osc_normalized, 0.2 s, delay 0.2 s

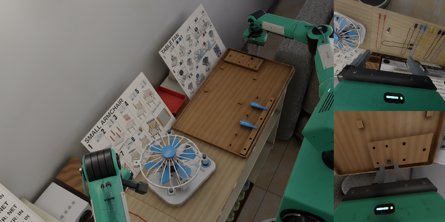R 529 -798 68, 1 0 -100, 100 0 1, 27. L 537 333 429, 0 0 -100, 0 100 0, 110. Base. Camera 140 598 1322, 37 -53 -76, -87 -47 -10

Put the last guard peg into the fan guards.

[-0.006, 0.007, -0.066, 0.000, 0.000, 0.000, 0.50, 0.000, 0.000, 0.000, 0.000, 0.000, 0.000, -1.00, 0.000, 0.000, 0.000]
